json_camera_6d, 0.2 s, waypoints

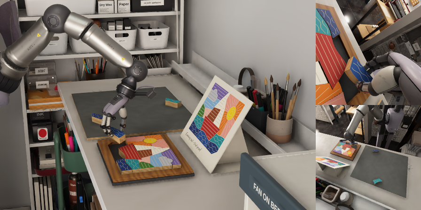R -132 83 1630, 4 93 37, -83 24 -51, 25, tips 12 21 104, 19 59 105, 5 58 105, -8 36 47. Base. Camera 675, 0 -95 -32
{"arm": {"position": [-0.132, 0.083, 1.630], "rotation": [0.563, 0.286, -0.775, -0.825, 0.242, -0.510], "gripper": 0.025, "thumb": [0.012, 0.021, 0.104], "index": [0.019, 0.059, 0.105], "middle": [0.005, 0.058, 0.105], "ring": [-0.008, 0.036, 0.047]}, "base": [0.000, 0.000, 0.000]}

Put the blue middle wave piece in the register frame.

{"arm": {"position": [-0.126, 0.110, 1.571], "rotation": [0.338, 0.328, -0.882, -0.940, 0.162, -0.300], "gripper": 0.010, "thumb": [0.013, 0.032, 0.102], "index": [0.019, 0.052, 0.104], "middle": [0.005, 0.054, 0.103], "ring": [-0.008, 0.035, 0.048]}, "base": [0.000, 0.000, 0.000]}
